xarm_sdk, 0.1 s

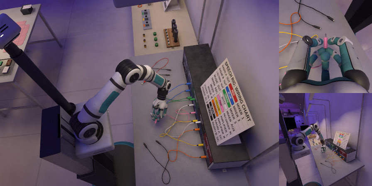R 461 95 971, -40 -54 -74, -12 84 -54, 21, tips 0 -24 147, 23 -8 147, 3 10 143, 12 -17 93, -10 0 143. Base. Camera 360 -472 2225, 2 54 -84, 96 -23 -13
arm.set_servo_cartesian([460.6, 95.0, 970.6, -144.2, -23.4, 172.4])
arm.set_gripper_position(115)
arm.move_thumb(0.0, -24.4, 146.8)
arm.move_index(22.9, -7.9, 146.6)
arm.move_middle(2.6, 10.1, 142.6)
arm.move_ring(12.4, -17.2, 92.9)
arm.move_little(-10.3, 0.4, 142.6)
base.move(0.0, 0.0, 0.0)

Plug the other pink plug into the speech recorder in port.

arm.set_servo_cartesian([465.2, 94.2, 974.0, -144.1, -23.4, 173.2])
arm.set_gripper_position(98)
arm.move_thumb(0.0, -24.7, 146.8)
arm.move_index(22.7, -7.8, 146.6)
arm.move_middle(-4.9, 3.6, 136.3)
arm.move_ring(11.9, -16.7, 93.0)
arm.move_little(-1.5, 6.0, 135.8)
